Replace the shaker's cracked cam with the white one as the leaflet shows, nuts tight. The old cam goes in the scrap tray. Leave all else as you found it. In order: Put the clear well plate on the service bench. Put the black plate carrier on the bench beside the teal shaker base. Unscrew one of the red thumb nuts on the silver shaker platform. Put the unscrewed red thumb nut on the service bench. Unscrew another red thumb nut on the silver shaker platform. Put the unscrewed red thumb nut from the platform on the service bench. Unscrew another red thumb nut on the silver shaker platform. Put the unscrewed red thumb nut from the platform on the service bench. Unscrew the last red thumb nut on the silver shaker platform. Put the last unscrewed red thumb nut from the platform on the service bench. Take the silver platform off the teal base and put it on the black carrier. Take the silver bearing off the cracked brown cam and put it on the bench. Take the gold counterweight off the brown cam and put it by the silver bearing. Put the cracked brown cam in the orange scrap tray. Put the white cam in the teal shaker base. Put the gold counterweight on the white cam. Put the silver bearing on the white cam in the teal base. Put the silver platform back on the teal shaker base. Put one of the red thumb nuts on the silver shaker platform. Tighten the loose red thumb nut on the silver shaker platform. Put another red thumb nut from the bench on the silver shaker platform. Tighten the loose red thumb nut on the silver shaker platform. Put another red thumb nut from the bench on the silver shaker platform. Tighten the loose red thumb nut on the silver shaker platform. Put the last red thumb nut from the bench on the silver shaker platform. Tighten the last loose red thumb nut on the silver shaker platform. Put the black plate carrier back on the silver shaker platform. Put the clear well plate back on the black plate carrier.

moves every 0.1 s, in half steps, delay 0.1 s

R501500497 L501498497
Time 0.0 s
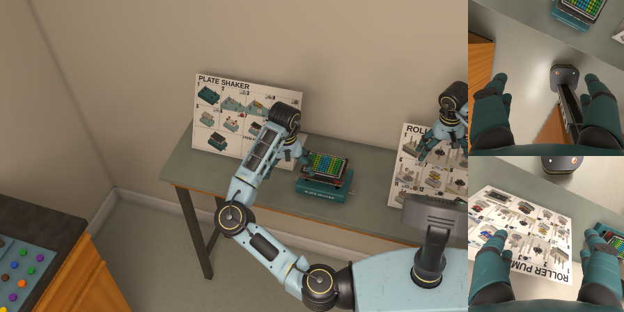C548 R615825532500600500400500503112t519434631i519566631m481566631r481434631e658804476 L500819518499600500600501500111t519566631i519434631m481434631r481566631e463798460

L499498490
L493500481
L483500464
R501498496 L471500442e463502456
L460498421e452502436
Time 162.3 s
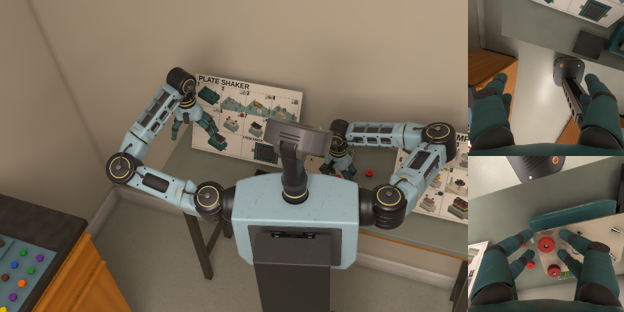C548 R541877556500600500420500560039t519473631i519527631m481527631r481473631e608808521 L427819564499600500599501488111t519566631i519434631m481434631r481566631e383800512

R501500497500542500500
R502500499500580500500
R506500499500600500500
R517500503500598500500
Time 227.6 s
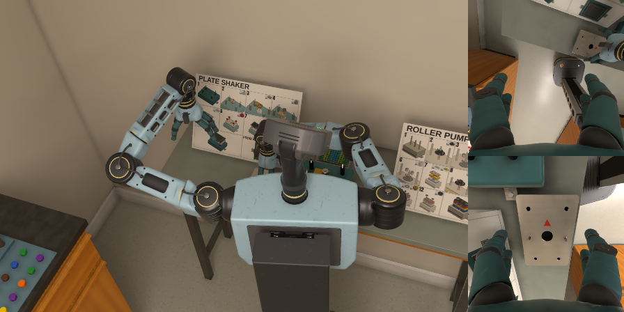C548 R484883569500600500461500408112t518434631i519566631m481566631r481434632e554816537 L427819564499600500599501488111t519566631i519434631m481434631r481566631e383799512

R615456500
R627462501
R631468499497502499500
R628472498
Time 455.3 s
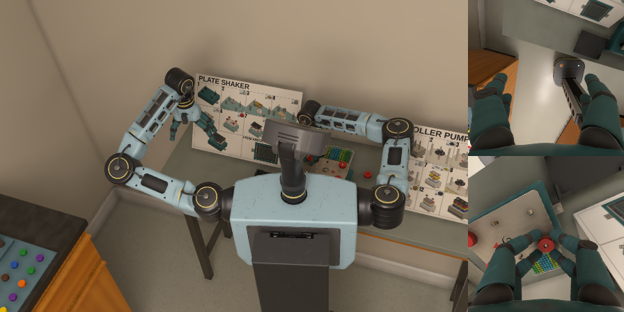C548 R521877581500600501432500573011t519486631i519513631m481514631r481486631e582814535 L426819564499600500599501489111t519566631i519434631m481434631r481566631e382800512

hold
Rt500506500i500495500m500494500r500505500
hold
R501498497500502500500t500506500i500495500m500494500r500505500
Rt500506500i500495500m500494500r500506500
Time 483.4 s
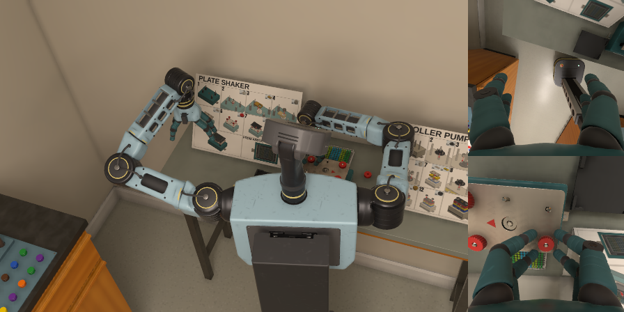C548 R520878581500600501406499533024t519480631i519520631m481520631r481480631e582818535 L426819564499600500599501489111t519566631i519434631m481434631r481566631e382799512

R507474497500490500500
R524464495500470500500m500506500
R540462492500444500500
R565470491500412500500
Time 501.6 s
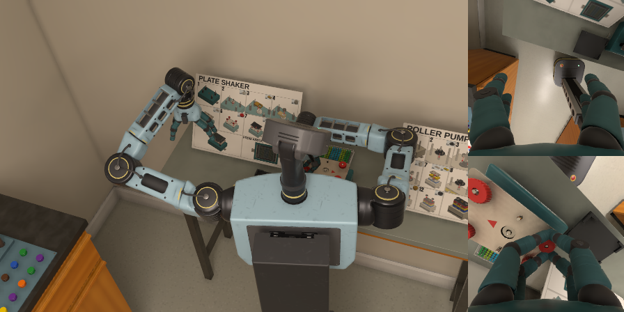C548 R515878568500600500401500483000t519500627i519506633m481506632r481499628e584823533 L426819564499600500599501489111t519566631i519434631m481434631r481566631e382799512

R499498498500552500500
hold
hold
hold
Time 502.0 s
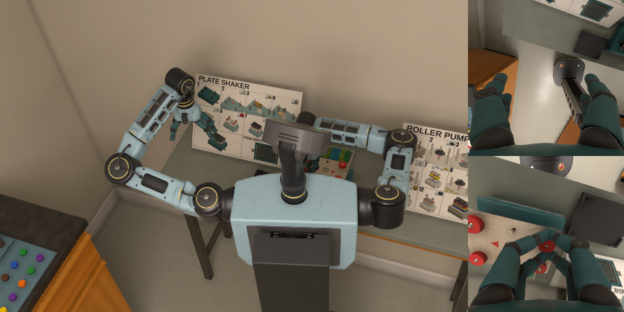C548 R515878568500600500401500516000t519500627i519506633m481506632r481499628e584824533 L426819564499600500599501489111t519566631i519434631m481434631r481566631e382799512

hold
R499498498501494502500t500527478i500453449m500454451r500539460
R499498498501488502500t500513491i500468474m500469476r500524482
R499498498501472502500t500495501i500495494m500496495r500499499
R499498498500452500500t499487504i500507498m500507499r500488503
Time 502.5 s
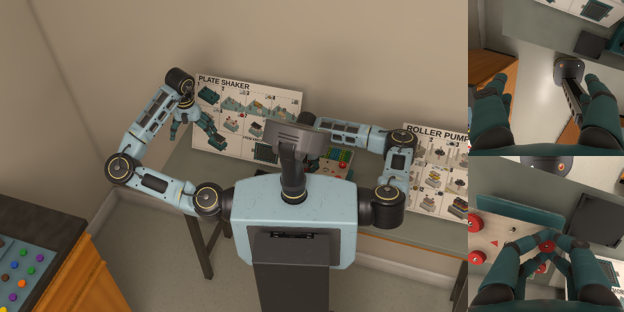C548 R515878568499600500401499512000t519499627i519507632m481507632r481498628e584824533 L426819564499600500599501489111t519566631i519434631m481434631r481566631e382799512

R501498497500418500500
R501498497500386500500i500505500
R503498496500364500500r500495501
R502498499500356500500
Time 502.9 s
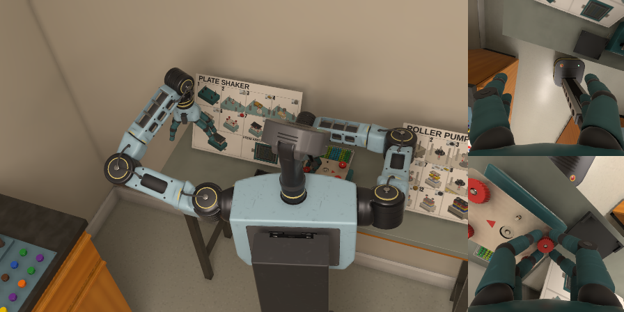C548 R515878568499600500407499463010t518487631i519512631m481513631r481488631e584823533 L425819564499600500599501489111t519566631i519434631m481434631r481566631e382799512

R502500499500354500500r500499500
R501498497500354500500
R501498497500354500500
R501498497500354500500
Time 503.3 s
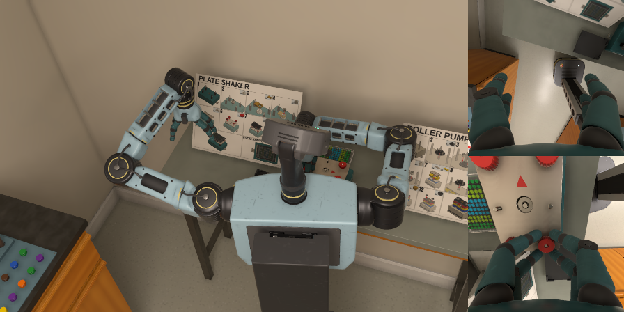C548 R515877567500600499477499403011t518486631i519513631m481513631r481486631e584820534 L426819564499600500599501489111t519566631i519434631m481434631r481566631e382799512

R501500497501354502500
R501498497501354502500
R503498496501354502500
R503498496500354500500
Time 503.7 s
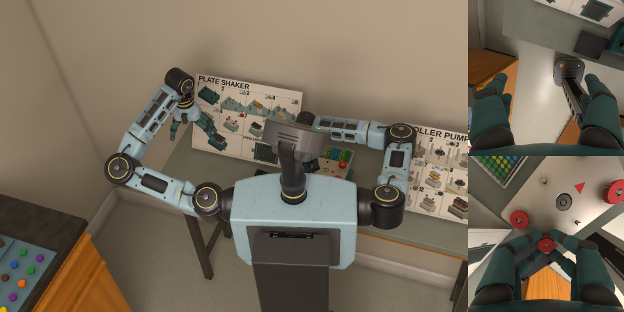C548 R515877567500600499550499413011t518486631i519513631m481513631r481486631e584819534 L426819564499600500599501489111t519566631i519434631m481434631r481566631e382799512

R503498496500354500500
R501498497500354500500
R502498499501354502500e499482503
R501500497501354502500
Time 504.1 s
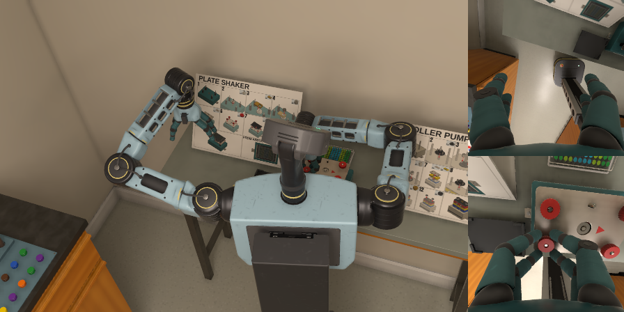C548 R516877567501600499600499491011t518486631i519513631m481513631r481486631e584817534 L426819564499600500599501489111t519566631i519434631m481434631r481566631e382799512

R504500498501354502500
R504498498500354500500
R504498498500354500500
R501498497500354500500
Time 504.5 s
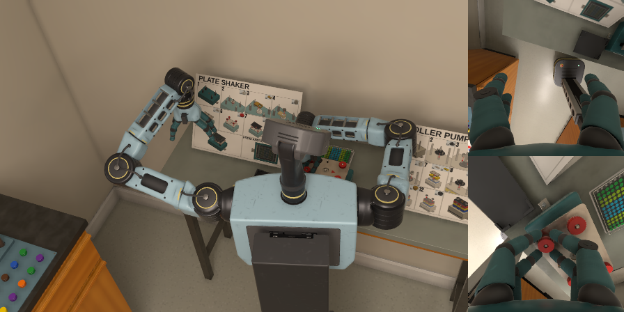C548 R516877568501600500579499562011t518486631i519513631m481513631r481486631e584815535 L426819564499600500599501489111t519566631i519434631m481434631r481566631e382799512

R501498497500354500500
R501498497500354500500
R501498497500354500500
R501498497500354500500
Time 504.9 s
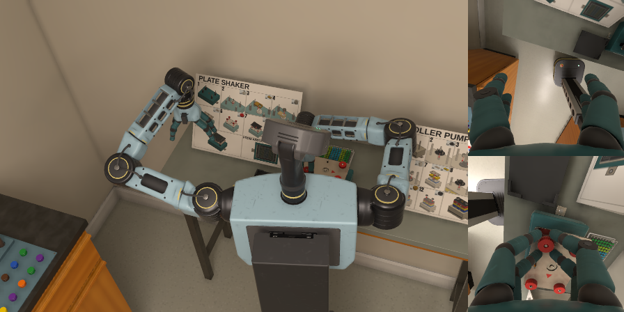C548 R516877568501600500505499600011t518486631i519513631m481513631r481486631e584814535 L426819564499600500599501489111t519566631i519434631m481434631r481566631e382799512

R502500499500354500500
R502500499500360500500
R502500499500400500500
R501498497
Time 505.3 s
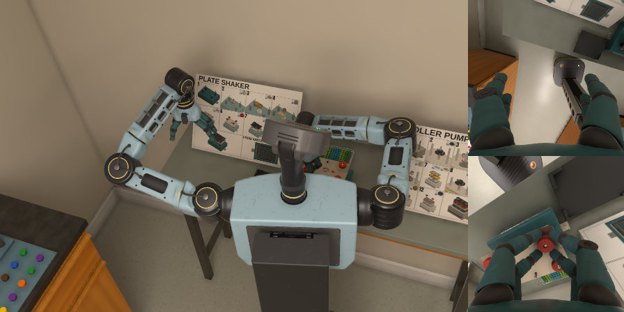C548 R515877569500600501424499566011t518486631i519513631m481513631r481486631e584813535 L426819564499600500599501489111t519566631i519434631m481434631r481566631e382799512

hold
hold
hold
R503500496t500505500i500496500m500495500r500505500
hold
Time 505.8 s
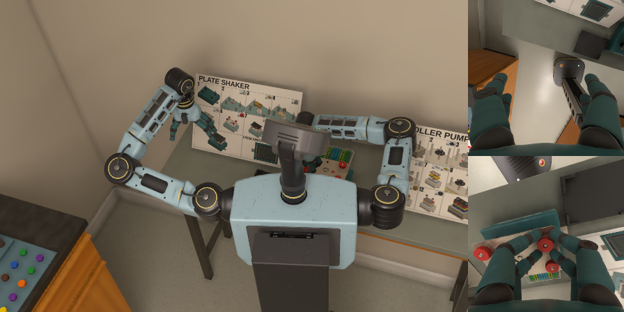C548 R515877568500600501420500560009t518487631i519512631m481513631r481487631e584813535 L426819564499600500599501489111t519566631i519434631m481434631r481566631e382799512

Rt500505500i500496500
R504498498500502500500t500505500i500496500m500495500r500505500
R504498498500504500500t500505500i500496500m500495500r500505500
R501498497500508500500i500496500r500505500
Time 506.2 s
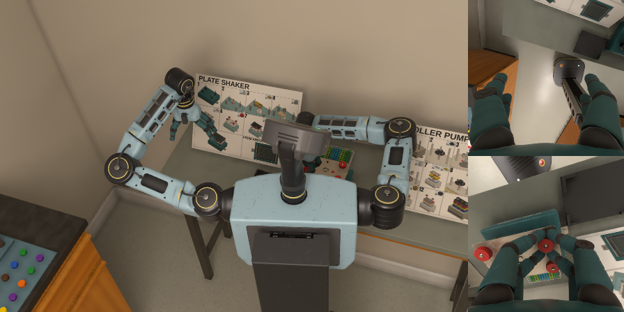C548 R516877568500600501420500560000t518493631i519508631m481508631r481491631e584813535 L426819564499600500599501489111t519566631i519434631m481434631r481566631e382799512

R501498497500520500500t500509496i500487494m500487494r500512494
R501500497500538500500t500524485i500466476m500466476r500534476
R501500497501574502500t500530479i500459466m500459465r500540466
R501498497501610502500t500528480i500461467m500461466
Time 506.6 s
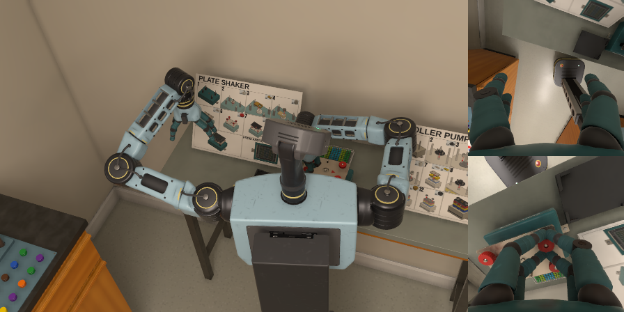C548 R516877568500600500430500571000t518496631i519506630m481505631r481495630e584813535 L426819564499600500599501489111t519566631i519434631m481434631r481566631e382799512

R501498497501634502500t500529478i500460464m500460463r500540464
R503498496500644500500t500532475i500457458m500458458r500541459
R501498497500646500500t500534471i500455451m500456451r500543452
R501498497500648500500t500535469i500454448m500455448r500544449
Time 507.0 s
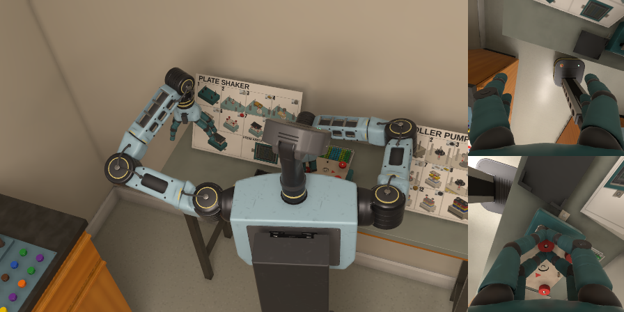C548 R516877568500600500498500600000t519496630i519505630m481504630r481497630e584814535 L426819564499600500599501489111t519566631i519434631m481434631r481566631e382799512

R502498499500648500500
R502498499500648500500t500535470
R501498497500648500500m500454447
R501498497502648499500e500498500
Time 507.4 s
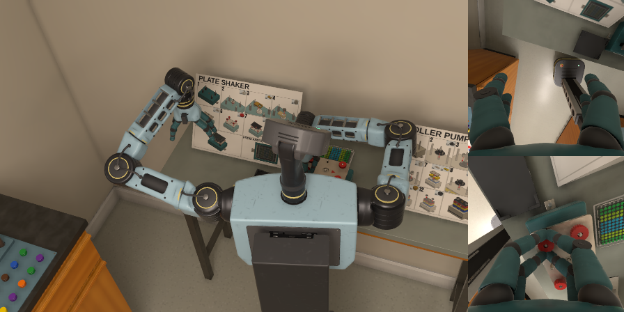C548 R516877567501600499582500557000t519497630i519505630m481505631r481496630e584816534 L426819564499600500599501489111t519566631i519434631m481434631r481566631e382799512

R503498496502648499500
R503498496502646499500
R503498496500646500500r500542452
R504498498500648500500
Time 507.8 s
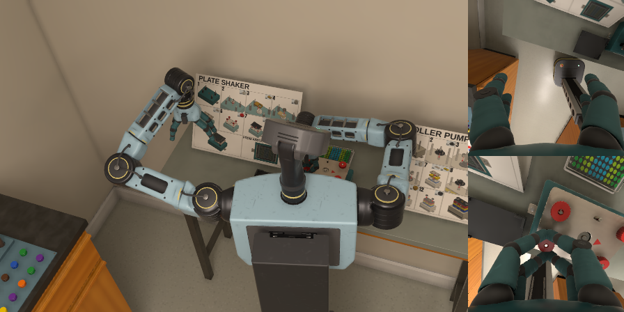C548 R516877567501600500599499486000t519497630i519505630m481505631r481500627e584816535 L426819564499600500599501489111t519566631i519434631m481434631r481566631e382799512

R504498498500648500500r500540455
R503498496500648500500m500453445
R503498496500648500500r500541454
R503498496500648500500
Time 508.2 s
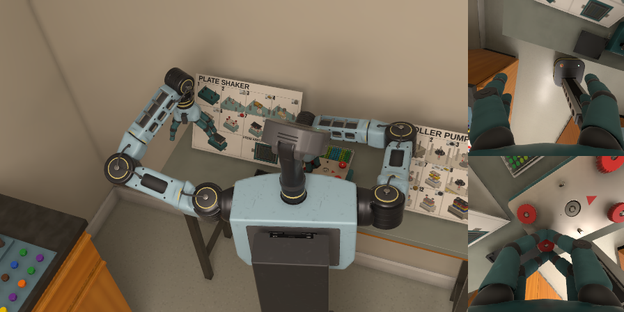C548 R515877567500600499553499415000t519497630i519505630m481505632r481500627e584817534 L426819564499600500599501489111t519566631i519434631m481434631r481566631e382799512

R503498496500648500500
R503498496500646500500
R503498496500646500500
R503498496500648500500m500452444
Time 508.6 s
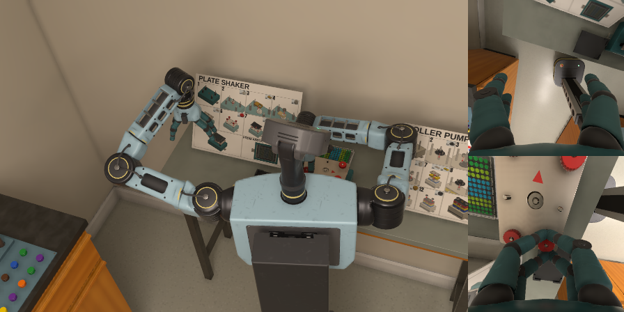C548 R515877567499600500460499408000t519497630i519505630m481506632r481500627e585820534 L426819564499600500599501489111t519566631i519434631m481434631r481566631e382799512

R503498496500648500500m500452443
R501498497500648500500
R501498497500648500500
R501498497500640500500
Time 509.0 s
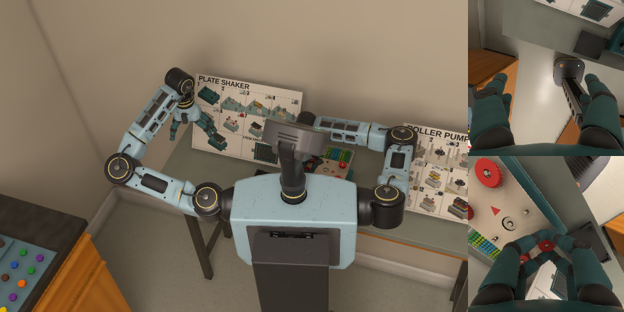C548 R515877568499600500408500461000t519497630i519505630m481507632r481500627e585821533 L426819564499600500599501489111t519566631i519434631m481434631r481566631e382799512

R501498497500600500500
hold
hold
Rt499531475i500456456m500454452r500538462
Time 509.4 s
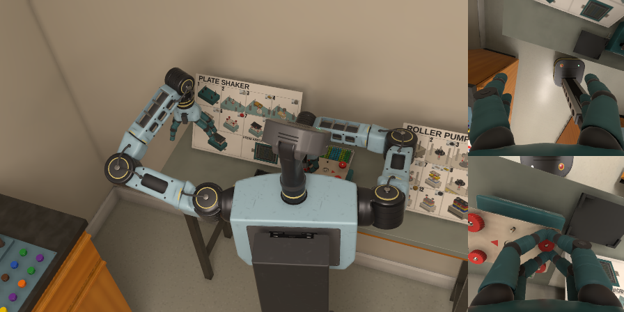C548 R515877568500600500401500515000t519497630i519505630m481507632r481500627e584823533 L426819564499600500599501489111t519566631i519434631m481434631r481566631e382799512

Rt499527480i500460465m500458461r500533471
Rt499527482i500461468m500458464r500532473
R501498497500498500500t500524484i500464472m500461468r500529477
R501498497500494500500t500512493i500479487m500476484r500514491
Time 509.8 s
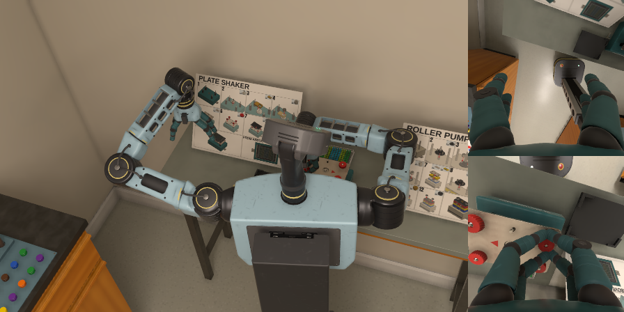C548 R515877568500600500401500515000t519496630i519505630m481507633r481500627e584823533 L426819564499600500599501489111t519566631i519434631m481434631r481566631e382799512

R501498497500482500500t500496499i500500498m500498496r500494501
R501498497500466500500t500491501i500508501m500506499r500487504
R503498496500436500500t500492501i500508501m500505499
R503498496500402500500r500490503
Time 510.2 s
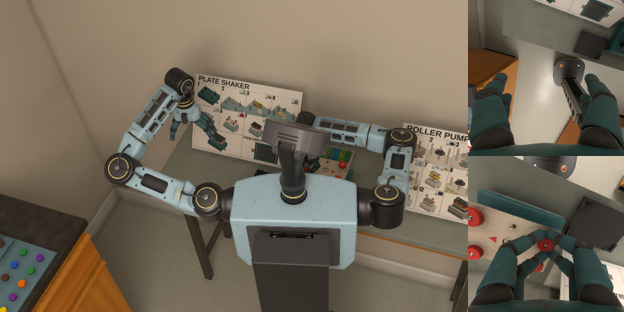C548 R515877568500600500400500502002t519490630i519509630m481510631r481493629e584823533 L426819564499600500599501489111t519566631i519434631m481434631r481566631e382799512

R503500496500374500500r500494502
R502500499500360500500r500497500
R502500499500356500500r500499500
R501498497500354500500
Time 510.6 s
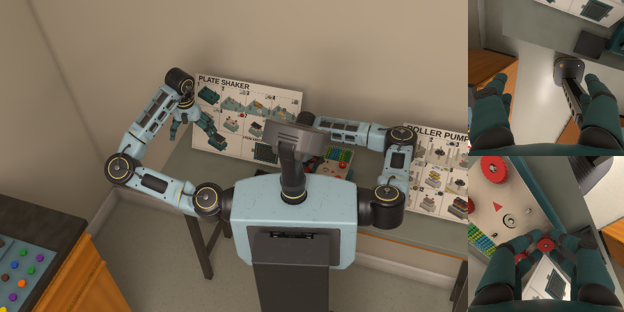C548 R515877568500600500423500436011t519487631i519513631m481513631r481486631e584821534 L426819564499600500599501489111t519566631i519434631m481434631r481566631e382799512

R501498497500354500500
R501498497500354500500
R501500497500354500500
R501500497500354500500
